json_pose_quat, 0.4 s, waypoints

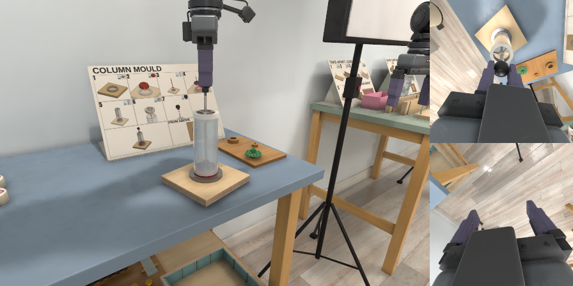R 239 -195 189, 0 0 -100, 0 -100 0, 94. L 221 374 256, 0 0 -100, 98 -20 0, 28. Base. Camera -340 463 320, 92 -18 -35, -19 -98 1
{"right": {"position": [0.239, -0.195, 0.189], "rotation": [0.000, -1.000, 0.000, 0.000], "gripper": 0.094}, "left": {"position": [0.221, 0.374, 0.256], "rotation": [0.002, 0.776, 0.631, 0.000], "gripper": 0.028}, "base": [0.000, 0.000, 0.000]}

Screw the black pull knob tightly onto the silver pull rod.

{"right": {"position": [0.238, -0.196, 0.190]}, "left": {"position": [0.221, 0.374, 0.252], "rotation": [0.002, 0.776, 0.631, -0.001], "gripper": 0.043}}
